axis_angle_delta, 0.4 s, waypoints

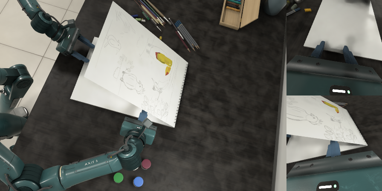R 551 -417 87, 64 59 -49, 69 -72 2, 0. L 484 -74 23, 58 -55 -61, -69 -73 0, 60. Camera 331 -611 957, 26 27 -93, 87 -48 11

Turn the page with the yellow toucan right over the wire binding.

right position: 6.5 -5.3 2.4; rotation: -0.47 -0.28 -0.84 14.7
left position: -0.1 0.1 -0.9; rotation: 0.39 0.90 0.17 1.4
